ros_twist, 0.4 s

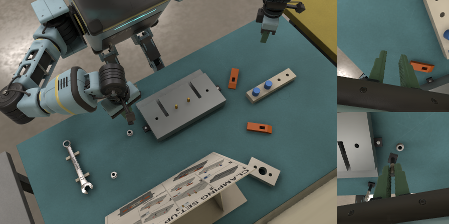R 468 -196 125, 1 0 -100, 18 -98 0, 8. L 461 372 132, 0 0 -100, 71 -70 0, 24. Base. Camera 928 -245 1002, -40 17 -90, 51 86 -6

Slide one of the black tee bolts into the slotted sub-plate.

right_twist: {linear: {x: -0.063, y: 0.275, z: 0.000}, angular: {x: 0.00, y: -0.01, z: 0.35}}
right_gripper: {position: 0.007}
left_twist: {linear: {x: 0.000, y: 0.000, z: 0.000}, angular: {x: 0.00, y: 0.00, z: 0.00}}
left_gripper: {position: 0.024}
cmd_vel: {linear: {x: 0.000, y: 0.000}, angular: {z: 0.000}}
